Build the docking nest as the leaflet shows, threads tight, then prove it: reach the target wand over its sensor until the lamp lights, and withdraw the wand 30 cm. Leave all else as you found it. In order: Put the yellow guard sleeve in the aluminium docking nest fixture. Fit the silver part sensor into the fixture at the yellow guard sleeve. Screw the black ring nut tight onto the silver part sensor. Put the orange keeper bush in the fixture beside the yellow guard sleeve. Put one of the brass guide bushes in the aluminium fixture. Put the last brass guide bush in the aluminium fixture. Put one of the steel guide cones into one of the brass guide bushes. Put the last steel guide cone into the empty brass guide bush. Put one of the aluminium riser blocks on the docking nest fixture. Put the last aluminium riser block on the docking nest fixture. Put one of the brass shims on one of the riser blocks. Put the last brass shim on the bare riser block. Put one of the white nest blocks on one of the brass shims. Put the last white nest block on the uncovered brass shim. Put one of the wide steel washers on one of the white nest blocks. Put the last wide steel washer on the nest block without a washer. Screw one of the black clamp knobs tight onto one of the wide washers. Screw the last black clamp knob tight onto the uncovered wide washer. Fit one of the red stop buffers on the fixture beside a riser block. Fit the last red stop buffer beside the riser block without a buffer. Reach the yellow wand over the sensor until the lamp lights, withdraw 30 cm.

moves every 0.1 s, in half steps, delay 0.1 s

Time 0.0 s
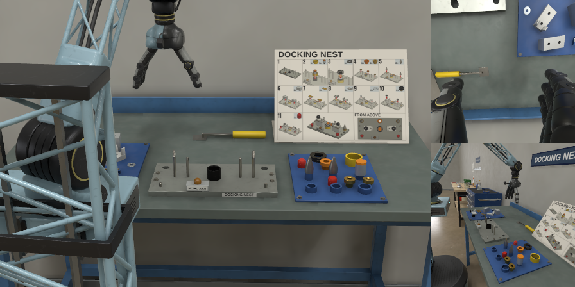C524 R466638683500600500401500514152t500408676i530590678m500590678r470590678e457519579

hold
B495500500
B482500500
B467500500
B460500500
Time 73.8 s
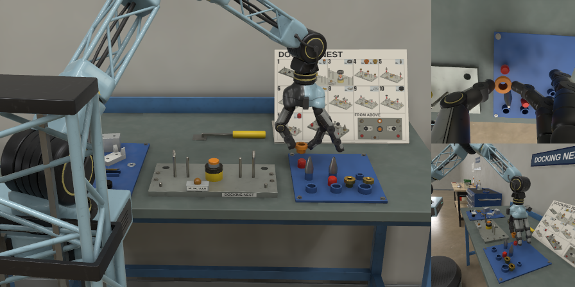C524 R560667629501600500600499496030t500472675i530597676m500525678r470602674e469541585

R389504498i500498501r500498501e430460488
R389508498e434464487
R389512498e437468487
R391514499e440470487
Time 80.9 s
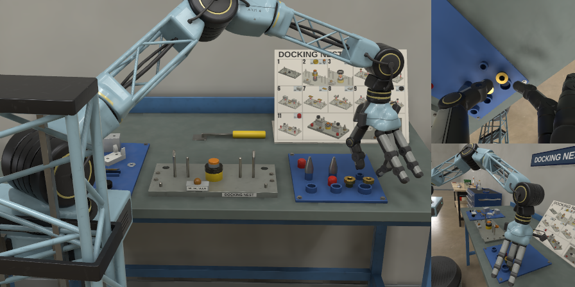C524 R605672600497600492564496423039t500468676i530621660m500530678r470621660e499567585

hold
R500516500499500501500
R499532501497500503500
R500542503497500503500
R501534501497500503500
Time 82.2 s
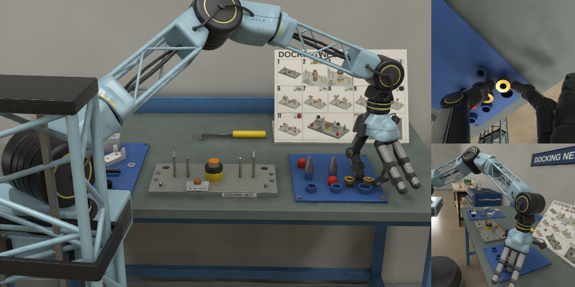C524 R605680601494599490564496423030t500472676i530620661m500526678r470621661e502572587

Rt500502499i500504496m500496499
Rt500505497i500502498m500490496r500502498
Rt500509496i500498502m500484494r500497502
Rt500510496i500495504m500484494r500494505
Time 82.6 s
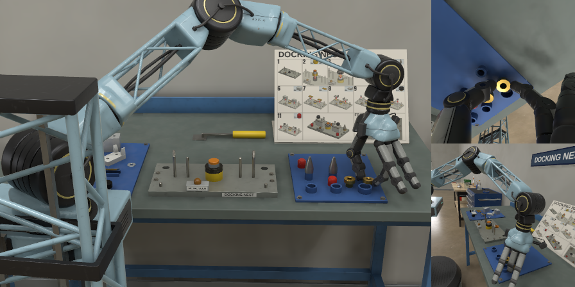C524 R605680601495599490564496423026t500474676i530619662m500524679r470620661e501572587

Rt500511496i500493505m500484494r500493505
Ri500493505r500495503
Rt500510497i500493505r500496503
Ri500492505r500493504
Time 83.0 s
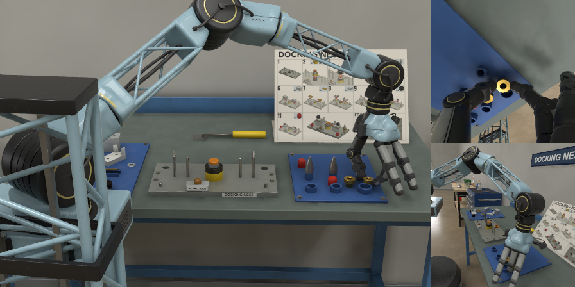C524 R605680601494599490564496423024t500476676i530612667m500523678r470611668e502572587

Ri500494504r500493504
R500490500r500496502
R500472500i500497502r500495502
R494446500500498500500i500498501r500495503
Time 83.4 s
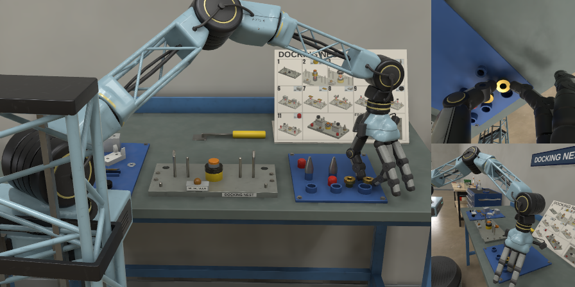C524 R605680601494599490564496423024t500475676i530605672m500523678r470604672e501572587

R482422502500494500500
R461414508500488500500r500495503
R433420515501482501500i500499500r500498501
R410436519503476503500
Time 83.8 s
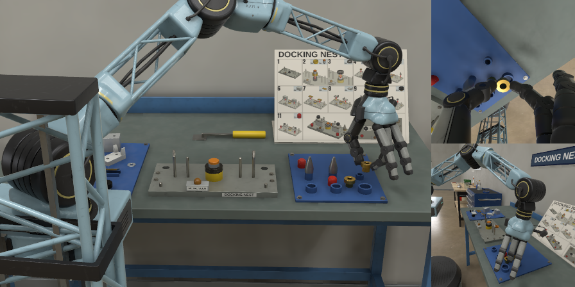C524 R601666601495599490567496426024t500475676i530603673m500523678r470599675e496563585

R398448521503472503500i500498501e414420501
R394462523503470503500i500496502r500499500e411426498
R391474523503468503500
R388482524503468503500
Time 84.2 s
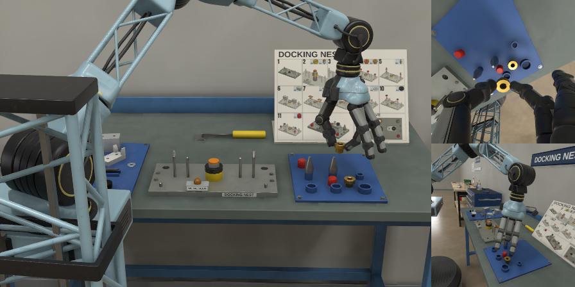C524 R582655605496600492579498439024t500475676i530601674m500523678r470598675e479547585

R388484523501468501500i500498501r500498501
R387490525501468501500
R388494524503468503500
R388498524503470503500
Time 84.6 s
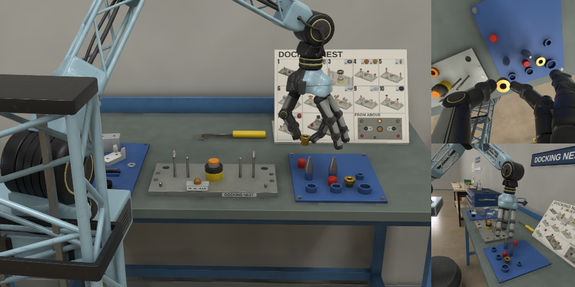C524 R557653611497600494592500461024t500475676i530598675m500523678r470595676e460531579

R388500524501470501500
R385504524501468501500
R388506524503468503500e439466472
R388508523503468503500
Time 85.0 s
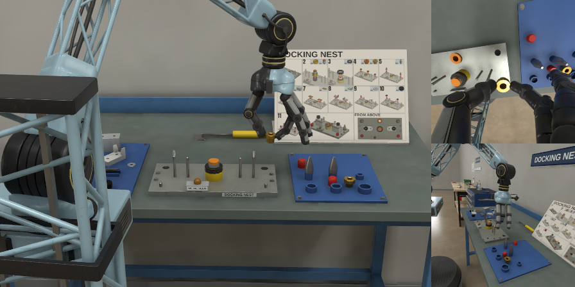C524 R537653615498600495598501480024t500475676i530598675m500523678r470595677e450524574

R388512523501468501500
R388516524503468500500
R389518522503470500500
R389520522503470500500
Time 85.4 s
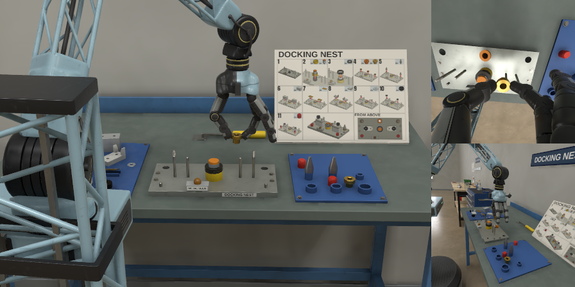C524 R514656619499600497600501502024t500475676i530598675m500523678r470595677e439518568

R389522522501470501500
R392526522501470501500
R394532523501470501500
R397536523503470500500
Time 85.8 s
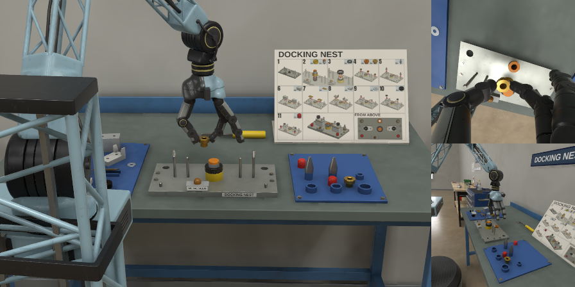C524 R492660624500600498597501523024t500475676i530598675m500523678r470595677e431515564

R402540520503472500500
R419544516503478500500
R438546512501482501500
R459546507501488501500
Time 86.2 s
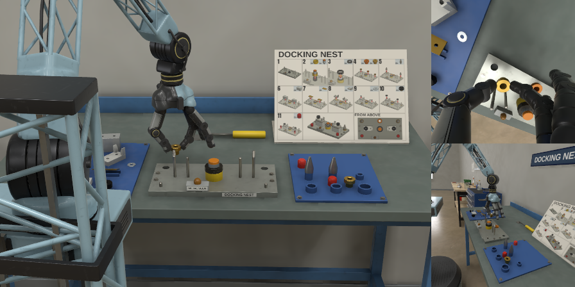C524 R473668628501600499591500541024t500475676i530598675m500523678r470595677e425515565

R478542504501494501500
R490530502
R499514501
hold
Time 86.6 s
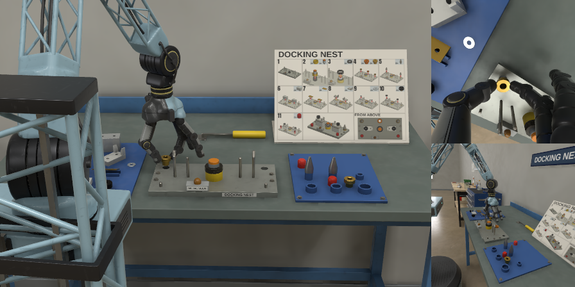C524 R467677629500600500588500547024t500475676i530598675m500523678r470595677e425518570

hold
R501500499
hold
R503502497
R501504499
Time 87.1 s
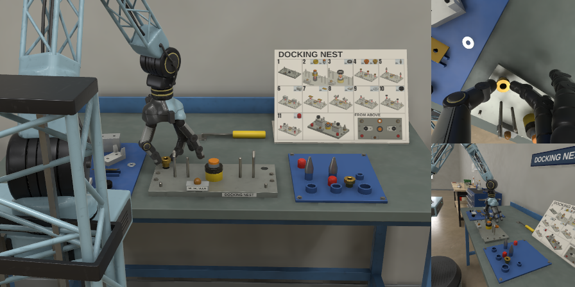C524 R467677629500600500588500547024t500475676i530598675m500523678r470595677e425518570

R501508499
R500508500
R500510500
R500508500
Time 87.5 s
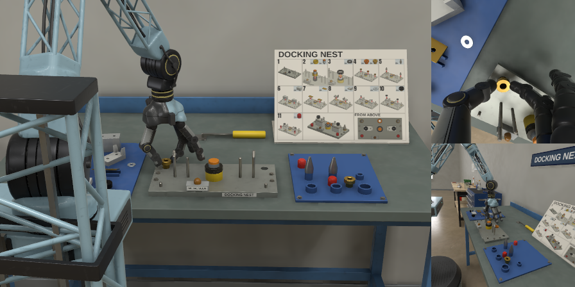C524 R467679629500600500588500547024t500475676i530598675m500523678r470595677e426519571

R500508500
R500504500
hold
hold
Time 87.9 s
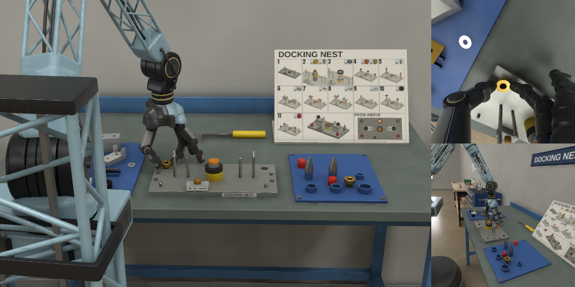C524 R467680629500600500588500547024t500475676i530598675m500523678r470595677e426520572

R500500500t500507498i500499500m500487496
Rt500502500m500496499
Rt500499500i500501500m500501500
Ri500501500
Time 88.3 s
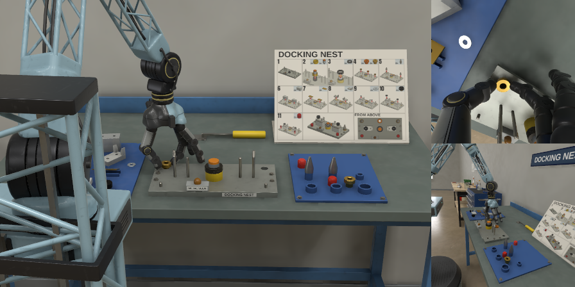C524 R467680629500600500588500547025t500475676i530596676m500523678r470595677e426520572

Rm500501500
Rt500499500i500501499m500501500r500502499
Rt500496500m500504500
Rt500493500i500511494m500506500r500512493
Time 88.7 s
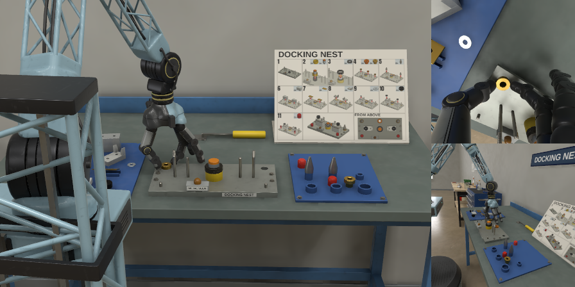C524 R467680629500600500588500547027t500474676i530598675m500525678r470596676e426520572

Ri500516490r500517490
Ri500516490r500520488
Ri500514490r500516489
Ri500512491r500512491
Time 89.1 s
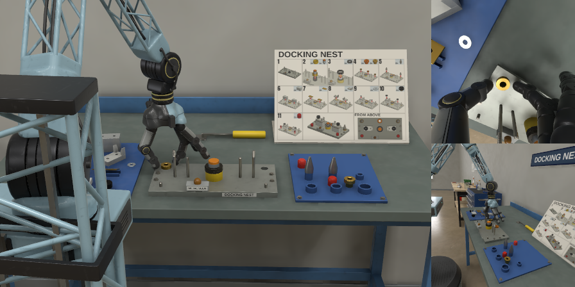C524 R467680629500600500588500547039t500468676i530616665m500530678r470617663e426520572

R500496500i500508493
R501480499i500505495
R504460498r500504496
R520434496500496500500i500505496
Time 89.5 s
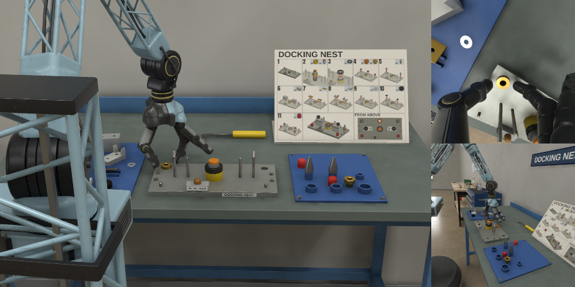C524 R467678629500600500588500547039t500467676i530620661m500530678r470622659e426519571

R541418491500492500500i500505496r500502498
R567416485500486500500r500505496
R587428481500482500500i500503497e528480463
R598444480499478501500r500503497
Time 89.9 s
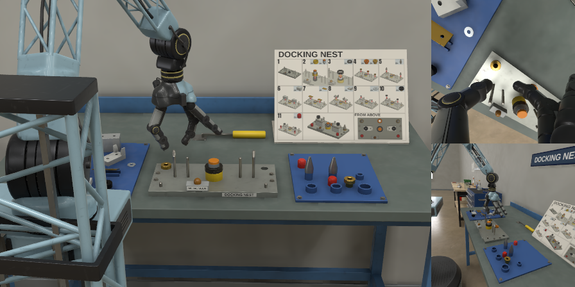C524 R477662627500600501585499553040t500467676i530624658m500530678r470623658e427513561

R604456480499478501500
R609464477499478499500
R610470475499476499500
R612478474499476499500
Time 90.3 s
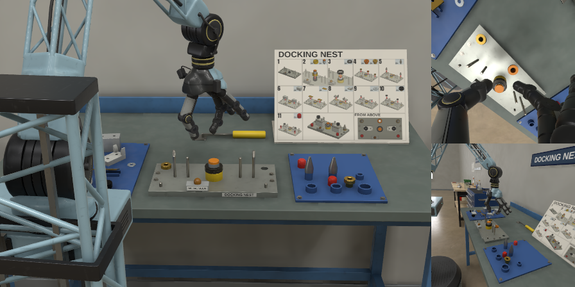C524 R498654622500600500576500565040t500467676i530625657m500530678r470625657e435511557

R615484473500476500500
R613490475500476500500
R613492475500476500500
R613496475501476499500
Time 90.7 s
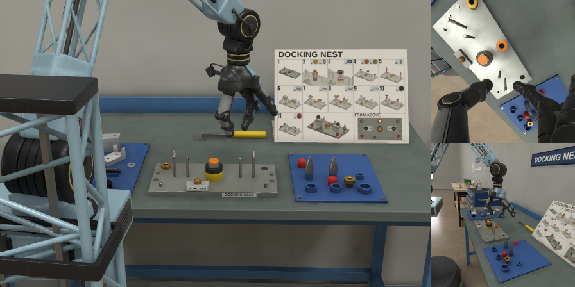C524 R523650617499600500561501579040t500467676i530625657m500530678r470625657e449515559

R615500473501476499500
R613504475500476497500
R613508475499476499500e563534519
R613512475500476500500e568536517
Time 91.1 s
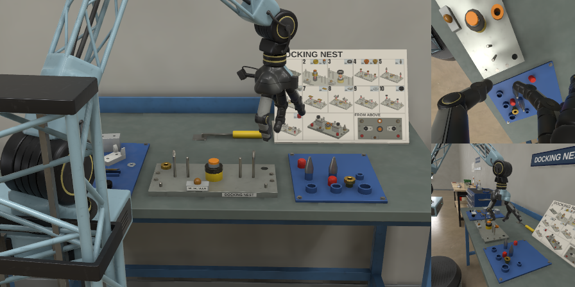C524 R544651612500600500549500587040t500467676i530625657m500530678r470625657e459518561

R613516475501476499500
R613520475501476499500
R610526475501476499500
R608534475501478499500
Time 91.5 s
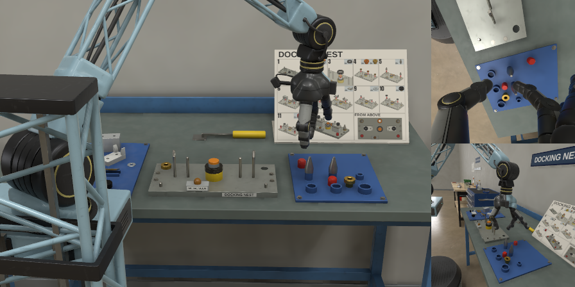C524 R566654607499600500533501594040t500467676i530625657m500530678r470625657e474526564

R605542475501478499500
R595554477501480499500
R583564482501482499500
R553564488501488499500
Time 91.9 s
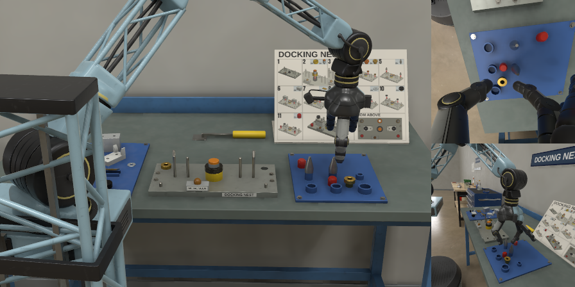C524 R587663602499600500518501598040t500467676i530625657m500530678r470625657e491538564

R527552494
R507530498
R500510500500500497500
hold
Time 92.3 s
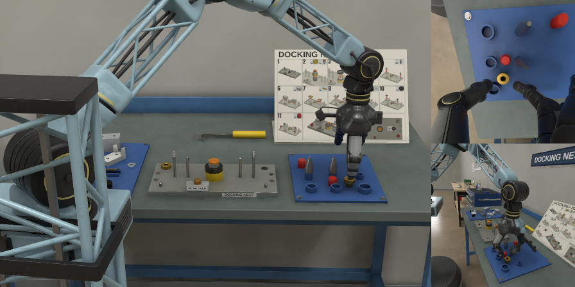C524 R592672601499600500514500599040t500467676i530625657m500530678r470625657e500545565

hold
R499500499
R500510500
R500526500
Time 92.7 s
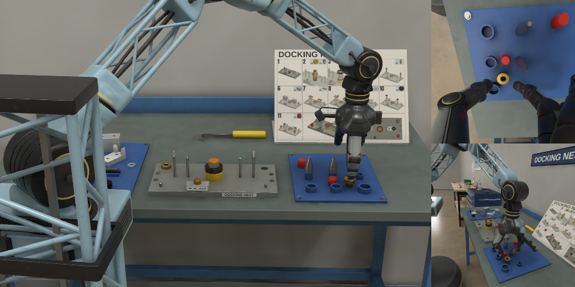C524 R592672601500600500514500599040t500467676i530625657m500530678r470625657e499545565

R500536500
R499538499
R497528500
hold
